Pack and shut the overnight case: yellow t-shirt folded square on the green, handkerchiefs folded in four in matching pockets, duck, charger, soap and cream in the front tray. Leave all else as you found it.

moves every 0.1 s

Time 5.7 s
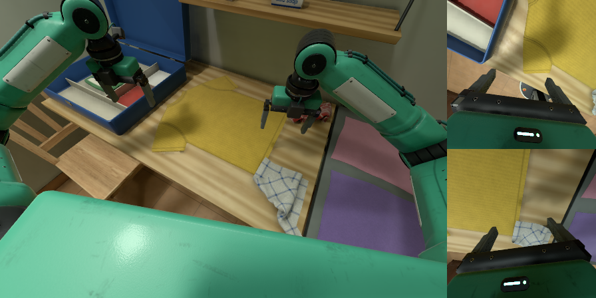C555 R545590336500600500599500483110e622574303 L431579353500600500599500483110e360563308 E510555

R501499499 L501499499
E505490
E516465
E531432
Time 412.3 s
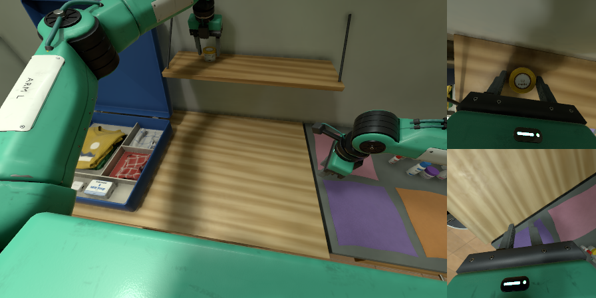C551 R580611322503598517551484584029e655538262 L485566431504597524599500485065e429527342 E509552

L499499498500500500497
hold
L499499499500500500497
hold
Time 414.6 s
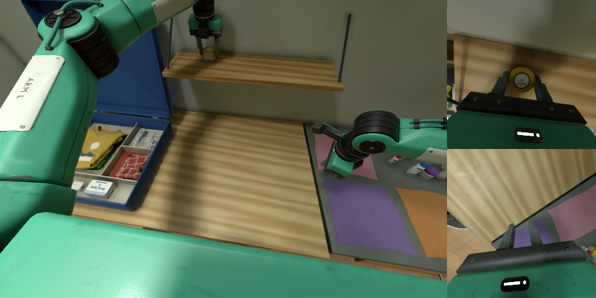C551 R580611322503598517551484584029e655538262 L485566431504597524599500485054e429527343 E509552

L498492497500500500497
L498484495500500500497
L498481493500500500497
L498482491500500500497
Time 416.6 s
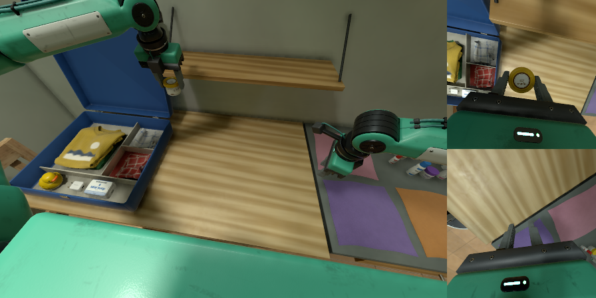C551 R580611322502598517551484585029e655538262 L457570373504597524599500485054e374527319 E509552

L471529465
L472528467
L472527467e470516470
L471526467500500500500e473514468
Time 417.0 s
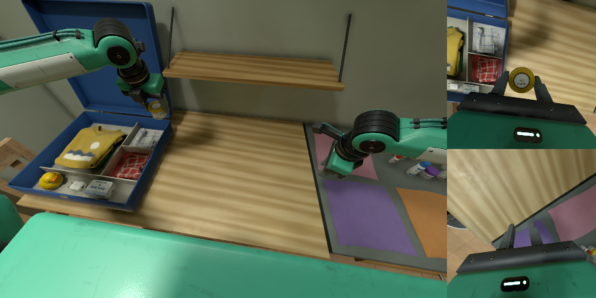C551 R580611322503598517551484585029e655538262 L445583359504597524599500485054e361535307 E509552

L470524467
L469525468
L468526468
L468526468
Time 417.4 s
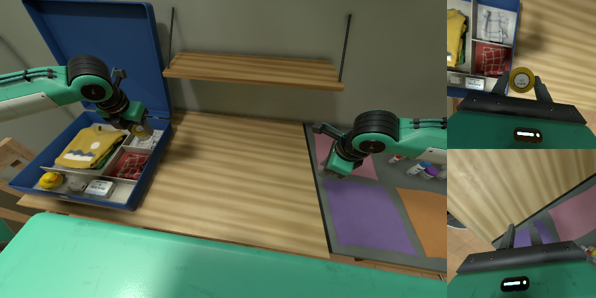C551 R580611322503598517551484585029e655538263 L431594346504597524599499485054e349543289 E509552

L468524469
L467525470
L469524473
L471524475
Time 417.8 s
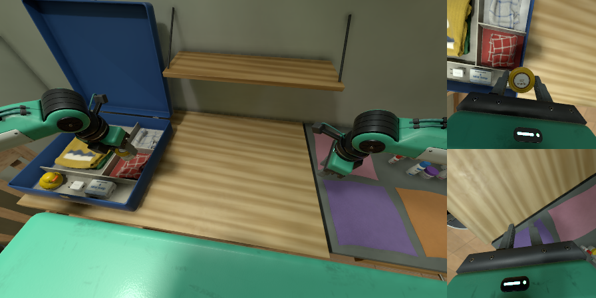C551 R580611322503598517551484584029e655538263 L418605334504597524599499485054e341550268 E509552

L474524477
L477524478
L478523480e498507462
L480522482e499507466
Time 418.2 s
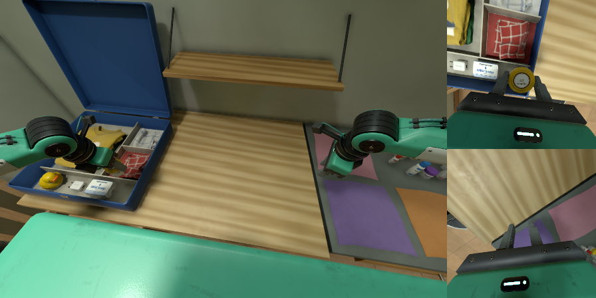C551 R580611322503598517551484585029e655538263 L407616325504597524599499485054e339553249 E509552

L482521484
L484521485
L489521490
L494522494
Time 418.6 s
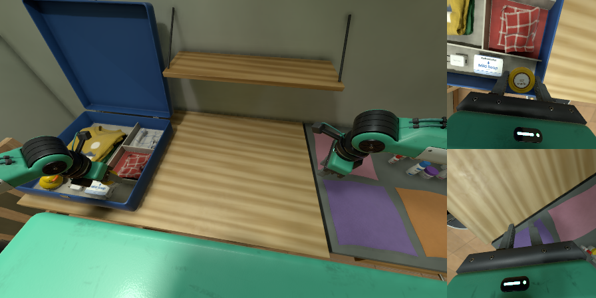C551 R580611323503598517551484584029e655538263 L401626320504597524599500485054e339554239 E509552

L498524497
L501526499
L501525499
L500523499
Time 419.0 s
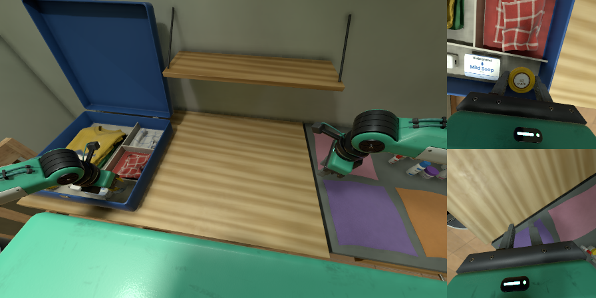C551 R580611322503598517551484585029e655538263 L401637320504597524599500485054e339553242 E509552

L500521500e500501512
L501519500e500503513
L500516500500500500497
L500513499500500500497
